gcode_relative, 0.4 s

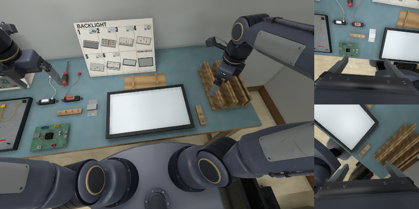R 342 -299 275, 0 0 -100, 73 -68 0, 110. L 388 339 334, 0 0 -100, 0 -100 0, 110. Base. Head -8 62. Camera 35 -9 736, 47 -7 -88, -15 -99 0

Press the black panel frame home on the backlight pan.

T1 G91 G1 X2.1 Y-11.7 Z6.0 A-0.1 B-0.1 C-2.1 S110.0
